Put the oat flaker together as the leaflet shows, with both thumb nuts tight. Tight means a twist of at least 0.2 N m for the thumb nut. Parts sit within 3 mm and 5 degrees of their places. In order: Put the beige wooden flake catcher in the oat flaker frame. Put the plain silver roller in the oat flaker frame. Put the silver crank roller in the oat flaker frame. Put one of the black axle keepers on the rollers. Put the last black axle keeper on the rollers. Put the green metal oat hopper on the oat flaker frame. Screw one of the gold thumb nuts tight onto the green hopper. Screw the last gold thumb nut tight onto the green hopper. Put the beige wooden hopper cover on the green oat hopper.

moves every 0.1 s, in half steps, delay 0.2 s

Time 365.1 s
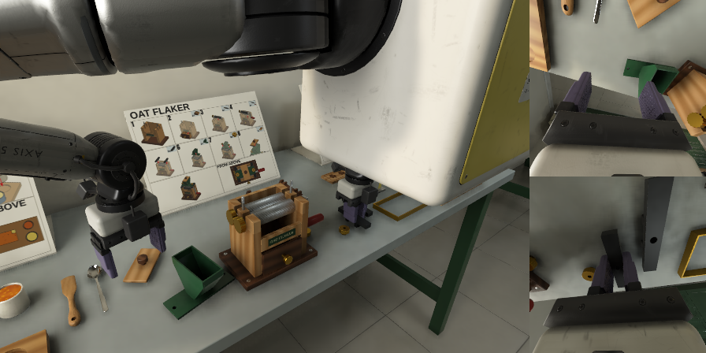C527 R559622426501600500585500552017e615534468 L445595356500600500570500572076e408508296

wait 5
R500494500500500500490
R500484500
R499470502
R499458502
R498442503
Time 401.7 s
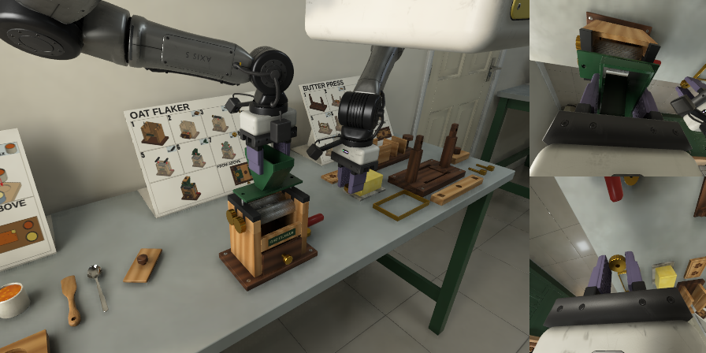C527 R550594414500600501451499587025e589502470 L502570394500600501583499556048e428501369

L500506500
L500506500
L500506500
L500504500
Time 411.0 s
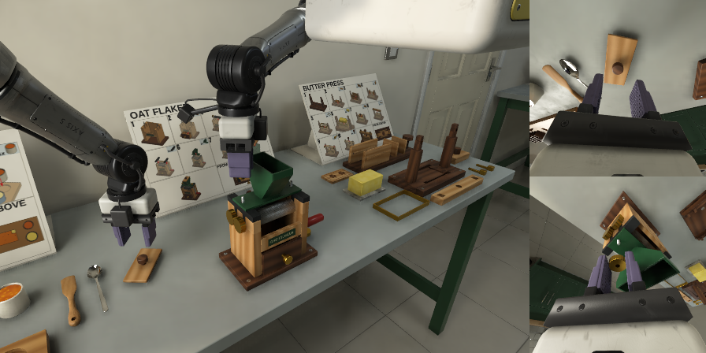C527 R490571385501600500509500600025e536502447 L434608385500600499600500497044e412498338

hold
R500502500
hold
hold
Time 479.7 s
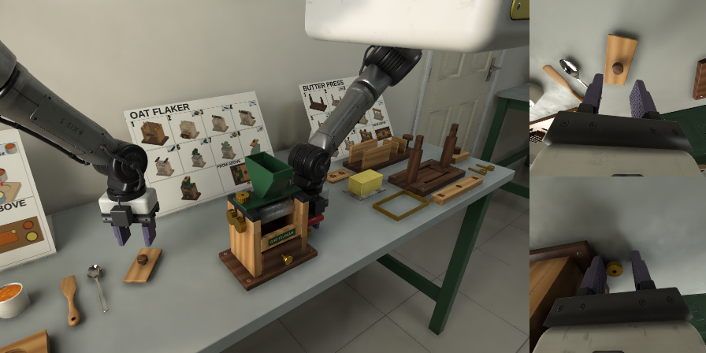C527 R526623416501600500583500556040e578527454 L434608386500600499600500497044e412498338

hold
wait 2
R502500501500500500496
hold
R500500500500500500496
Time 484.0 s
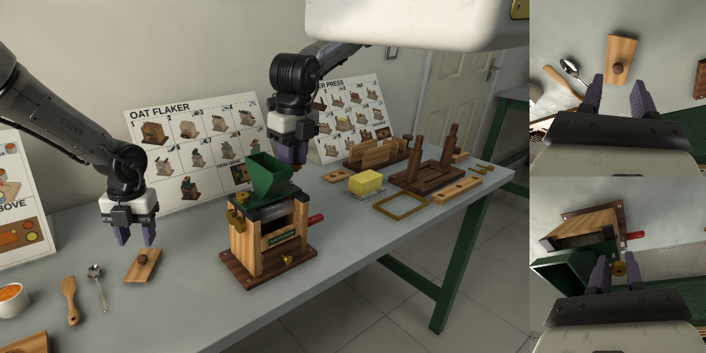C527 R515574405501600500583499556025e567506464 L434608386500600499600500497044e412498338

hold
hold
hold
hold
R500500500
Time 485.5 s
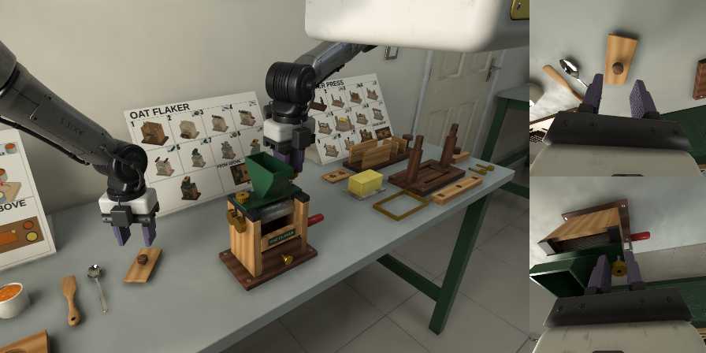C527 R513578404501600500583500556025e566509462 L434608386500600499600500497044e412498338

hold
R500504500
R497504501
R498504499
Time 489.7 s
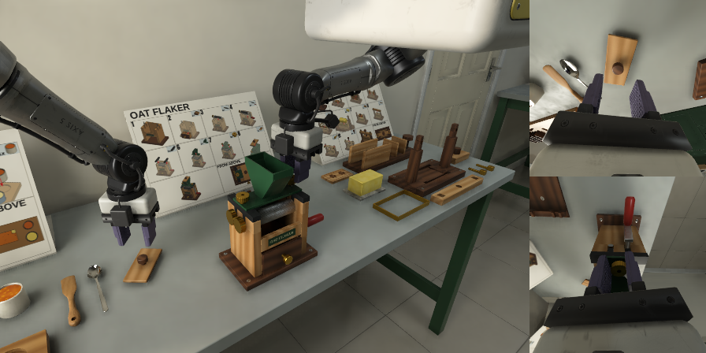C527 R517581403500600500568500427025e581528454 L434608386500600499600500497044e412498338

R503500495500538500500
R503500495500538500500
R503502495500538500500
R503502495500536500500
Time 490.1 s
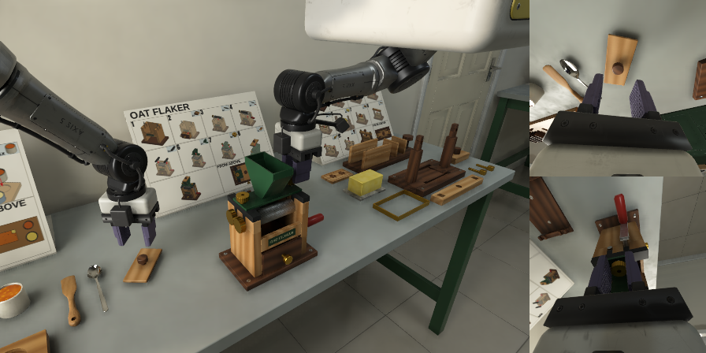C527 R517581403500600500544500410025e583532451 L434608386500600499600500497044e412498338

R502502494500536500500
R502500494500538500500
R502500494500538500500
R502502494500536500500
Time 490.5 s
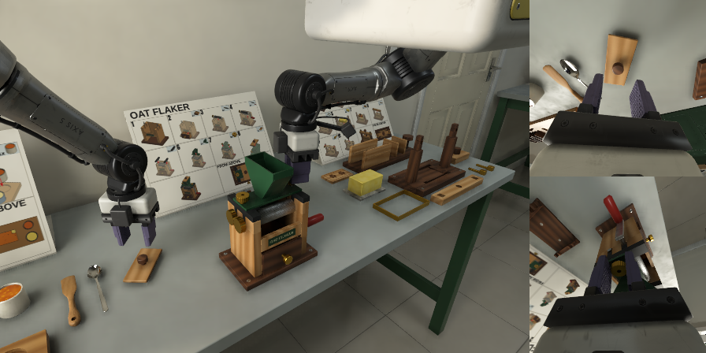C527 R517581402500600500521500402025e584535449 L434608386500600499600500497044e412498338

R501502496500536500500
R501502496500538500500
R501502496500538500500
R501502496500536500500
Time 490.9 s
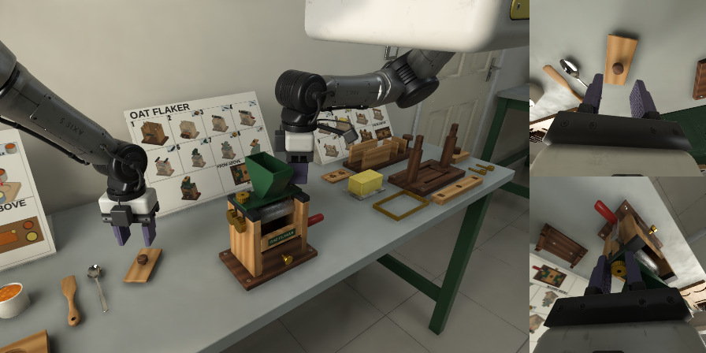C527 R517581401499600500489500401025e587539444 L434608386500600499600500497044e412498338

R499500494500538500500
R499500494498538499500
R499502494498538499500
R499502494500538500500
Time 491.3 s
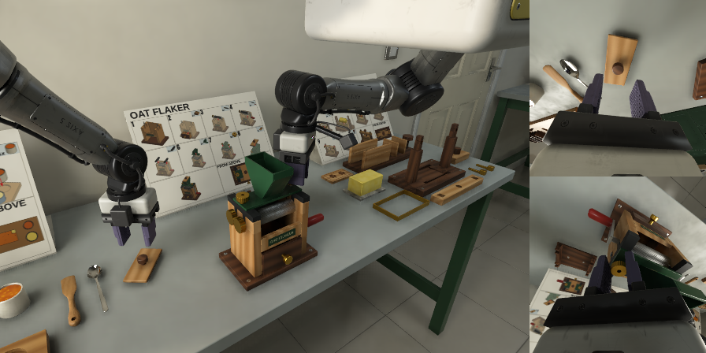C527 R517581400499600500465500406025e588542441 L434608386500600499600500497044e412498338

R499502494500536500500
R499502494500536500500
R498500496500538500500
R498500496500538500500
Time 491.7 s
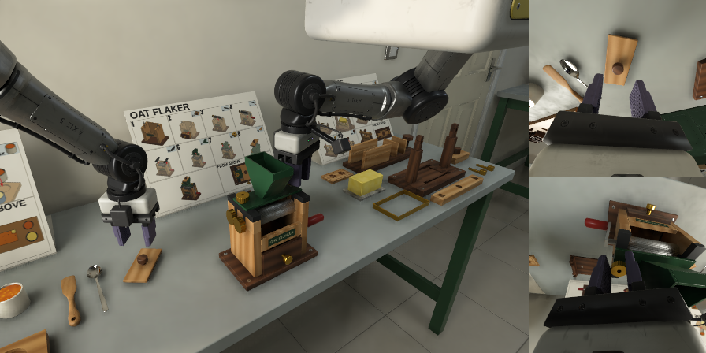C527 R517581400499600501437500422025e589546436 L434608386500600499600500497044e412498338

R498502496500534500500
R498502496497528501500
R499502497497520501500
hold
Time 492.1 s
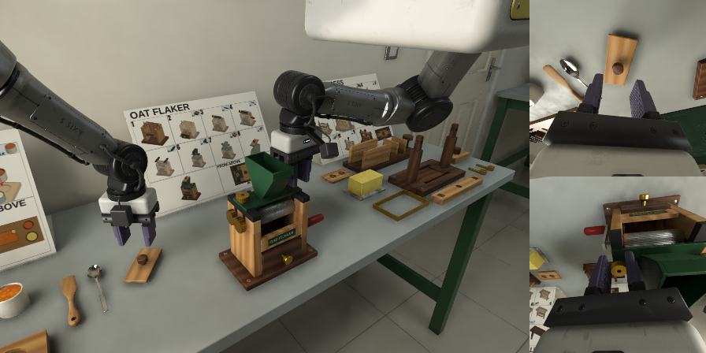C527 R516581399499600501421500439025e590549432 L434608386500600499600500497044e412498338

R501502498500502500500
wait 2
R501502498500498500515
R501502498500498500507
hold
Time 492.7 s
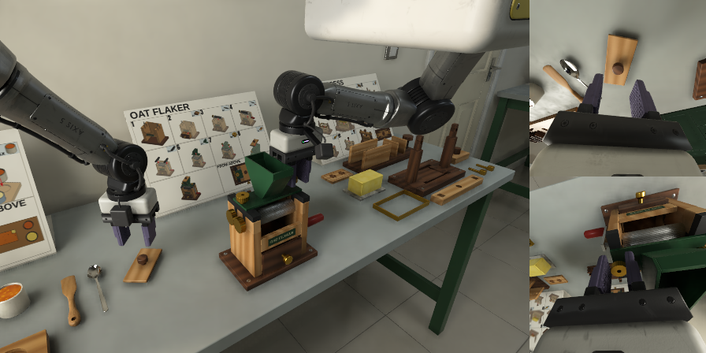C527 R516581399499600500417499444025e590550430 L434608386500600499600500497044e412498338

hold
R499498502500500500500
R496492507500500500497e492492512
R493488510e488486521
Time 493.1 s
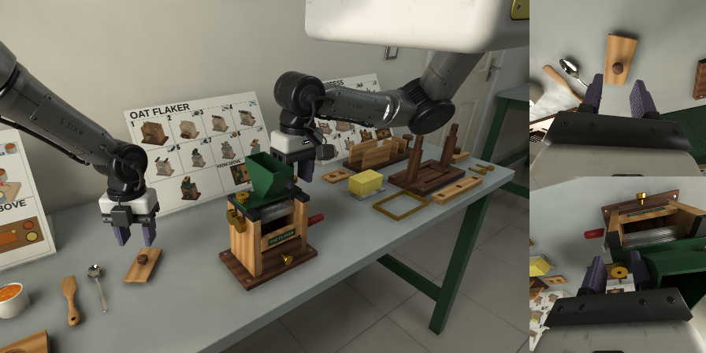C527 R516581399499600500417499444034e590550430 L434608386500600499600500497044e412498338

R492490512
R493492510500494500500e487480527
R494496506500474500497e478462551
R497498505500450500496e469442568
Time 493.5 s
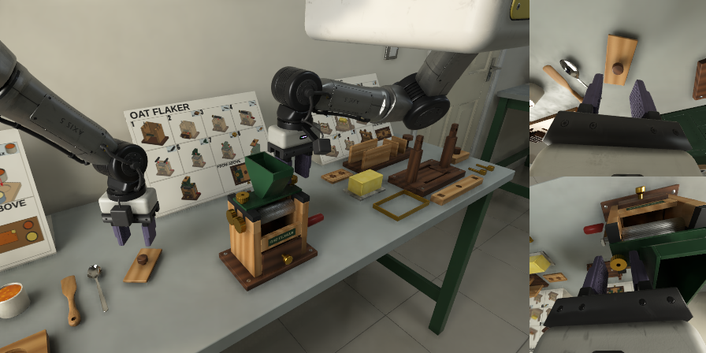C527 R515579401499600500417499444036e589548433 L434608386500600499600500497044e412498338

R501500503500422500500e467440567
R502500501500404500500
R501500498498398499500
R499498497498396499500
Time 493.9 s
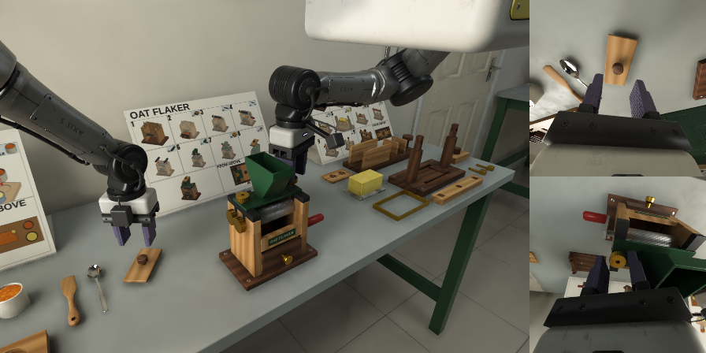C527 R515579402499600500459500409032e582535448 L434608386500600499600500497044e412498338

R498498499500396500500
R500498500500396500500
R500500500500396500500
R500500500500396500500
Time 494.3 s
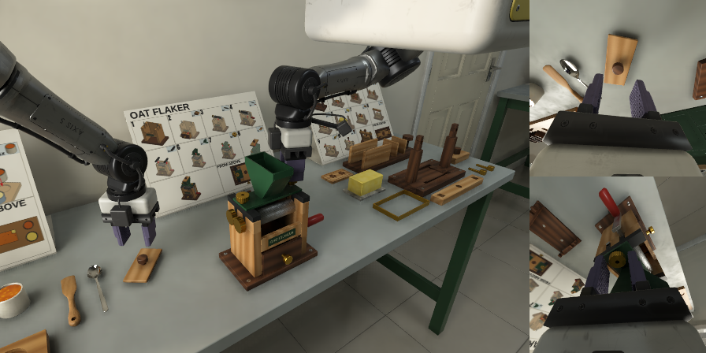C527 R515579401500600500535500406032e575525455 L434608386500600499600500497044e412498338

R500500500498396499500
R500500500498396499500
R499500502500396500500e474462514
R500500500500396500500
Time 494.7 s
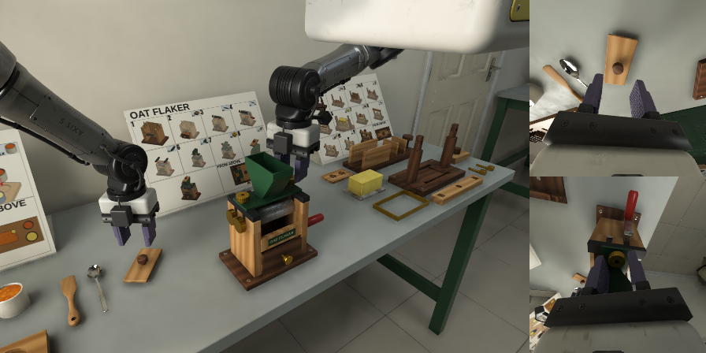C527 R515579401500600500591500459032e569516460 L434608386500600499600500497044e412498338

R500500500500396500500
R498498499500396500500
R498498499500396500500
R500500500498396499500
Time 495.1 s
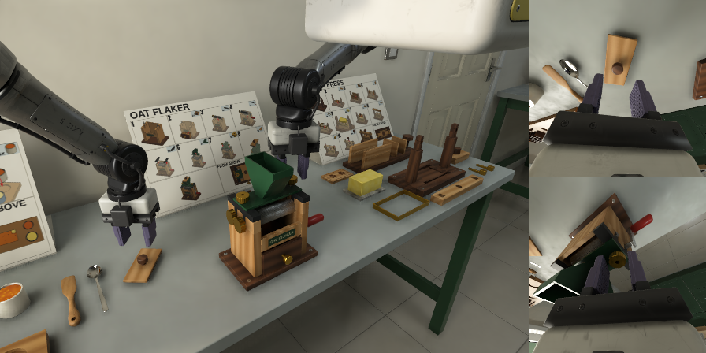C527 R515579401500600500597500526032e564509462 L434608386500600499600500497044e412498338

R500500500498396499500
R499500502500396500500
R500498500500396500500
R499498497500396500500
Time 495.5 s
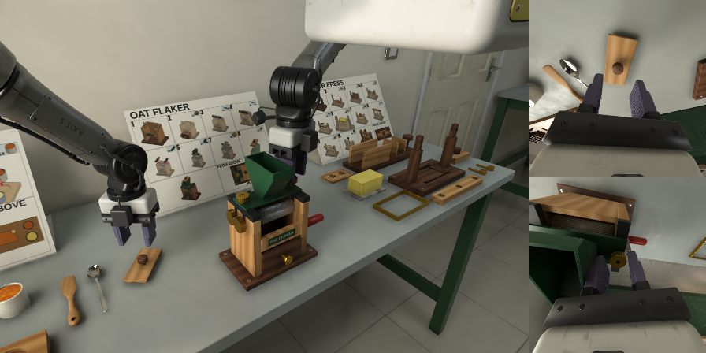C527 R515579402500600500541500591032e555496463 L434608386500600499600500497044e412498338

R498500499500396500500
R500500500500402500500e478474493
R500500500500422500500
R502500501500446500500
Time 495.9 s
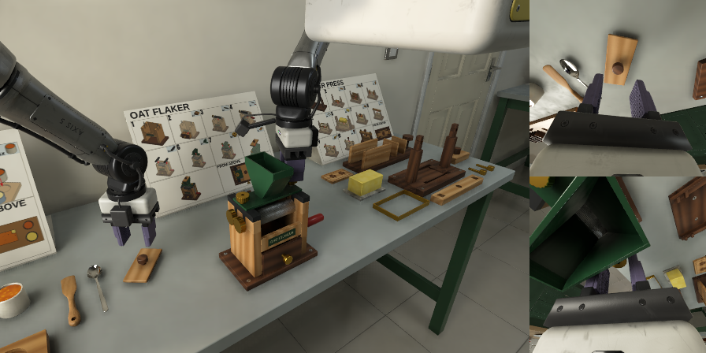C527 R514579402500600500475500597032e548488461 L434608386500600499600500497044e412498338

R499500502500472500500
hold
R500506500
R500510500
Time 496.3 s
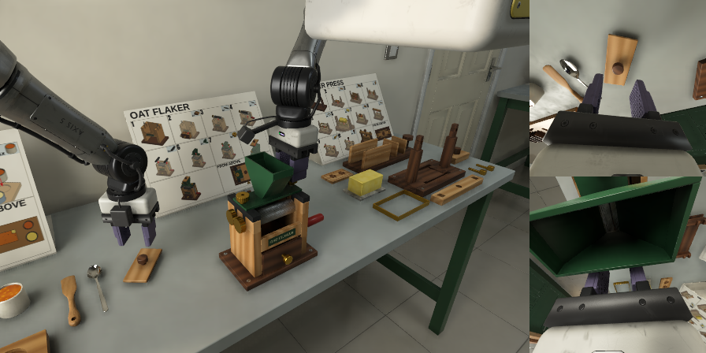C527 R515579402500600500443500582032e546485460 L434608386500600499600500497044e412498338

R500512500
R500512500
hold
hold
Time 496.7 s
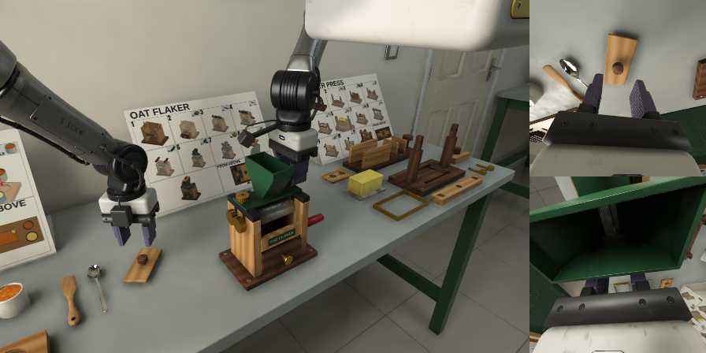C527 R515581402500600500444500583032e546486460 L434608386500600499600500497044e413498338

R500500500500500500497
hold
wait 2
R500498500500500500497
R500498500500500500497
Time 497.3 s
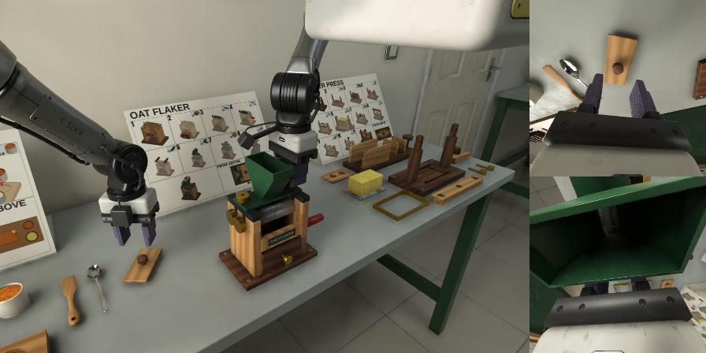C527 R515582402500600500444500583029e546487460 L434608386500600499600500497044e413498338

R500500500500500500497
R500500500500500500497
R500500500500500500497
hold
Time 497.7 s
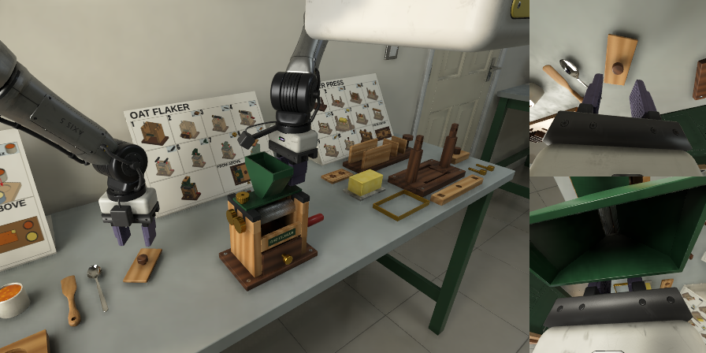C527 R515581402500600500444500583025e546487460 L434608386500600499600500497044e413498338

R500500500500500500497
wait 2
R500500500500506500500
R500502500500522500500
R500502500500544500500
R500502500500566500500
R500502500500582500500
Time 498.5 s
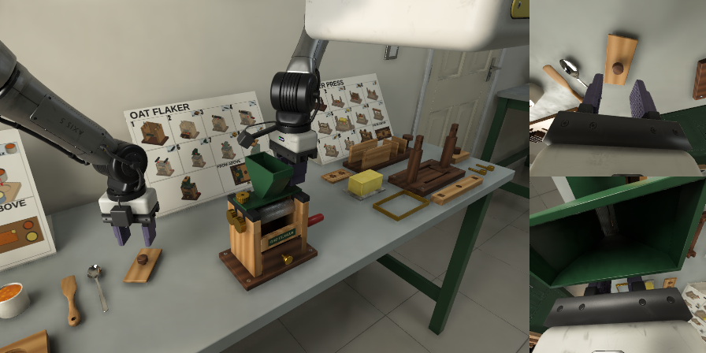C527 R515581402500600500454500589025e548489461 L434608386500600499600500497044e413498338

R500502500500590500500
R500502500500590500500
R500500500500590500500
R500500500500590500500
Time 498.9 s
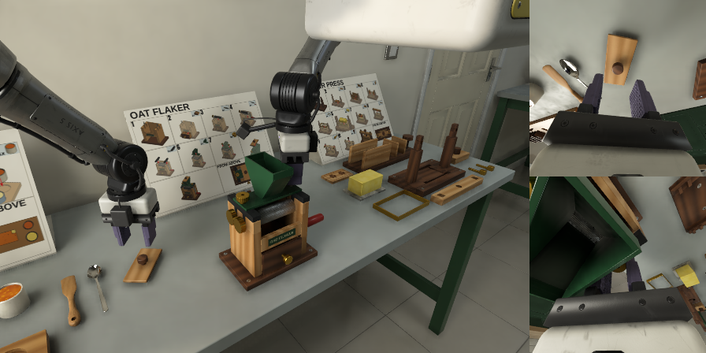C527 R515581402500600500513500599025e555498462 L434608385500600499600500497044e412498338

R500502500500590500500
R500502500500590500500
R500502500500590500500
R500502500500588500500
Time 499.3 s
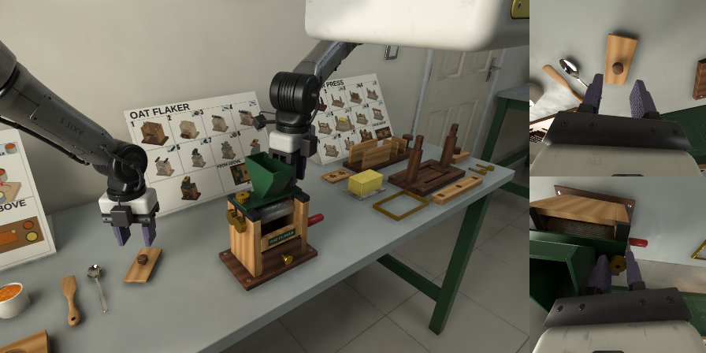C527 R515581402501600500566500575025e561505462 L434608386500600499600500497044e412498338

R500502500500588500500
R500500500500588500500
R500500500500590500500
R500502500500590500500
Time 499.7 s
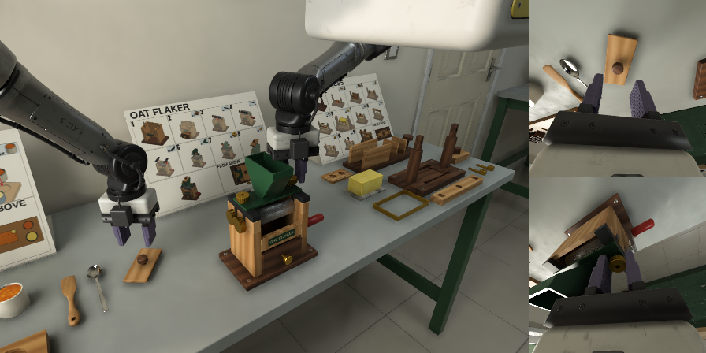C527 R515581401500600500600500509025e569517459 L434608386500600499600500497044e412498338

R500502500500590500500
R500502500500590500500
R500500500499588502500
R500500500499588502500
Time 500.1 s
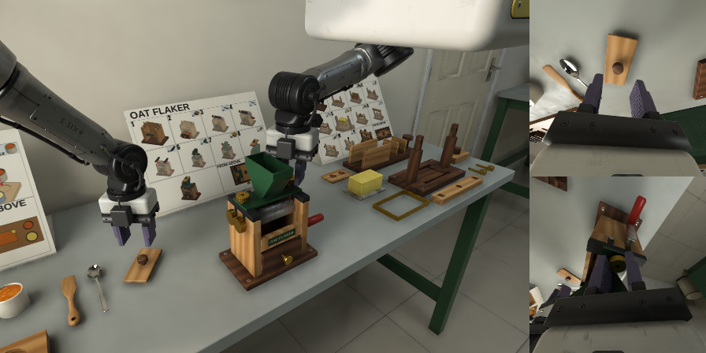C527 R515581401500600500588500452025e574523456 L434608386500600499600500497044e412498338

R500502500500588500500
R500502500500590500500
R500502500500590500500
R500502500500588500500
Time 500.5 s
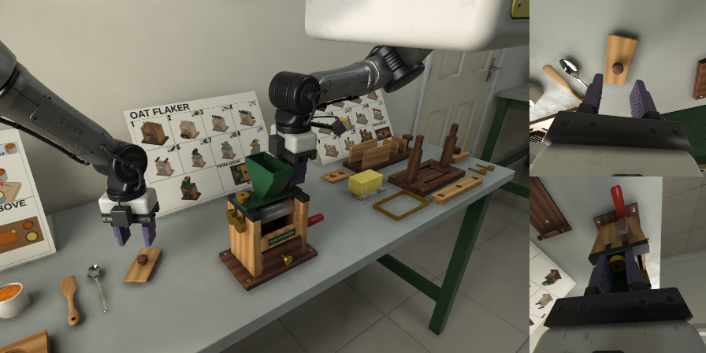C527 R515581401500600500531500405025e581534449 L434608385500600499600500497044e412498338

R500500500500588500500
R500500500500590500500
R500500500500590500500
R500500500500582500500
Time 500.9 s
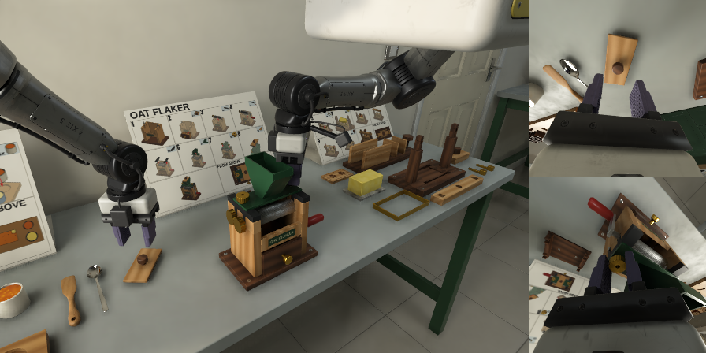C527 R514581402499600500465500406025e586542441 L434608385500600499600500497044e412498338

R500502500500566500500
R500502500500546500500
R500502500500522500500
R500502500500506500500
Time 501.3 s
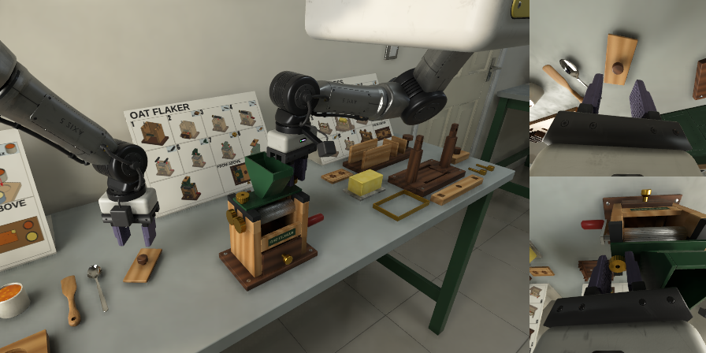C527 R514581402499600500421500439025e589547434 L434608386500600499600500497044e412498338

hold
hold
R500502500500498500507
hold
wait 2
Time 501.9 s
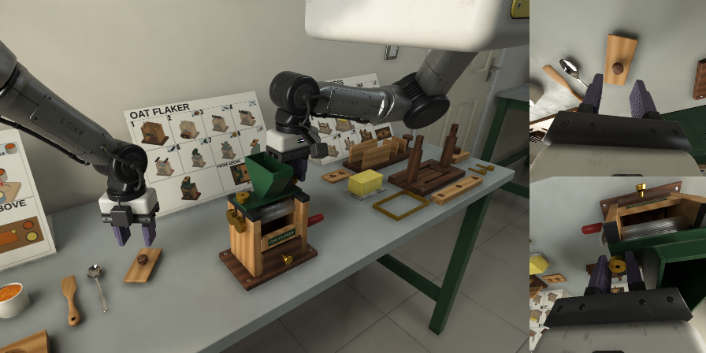C527 R514581402500600500417500444025e589547434 L434608386500600499600500497044e413498338

hold
hold
R498496499
R498490499e496496509
R501486498
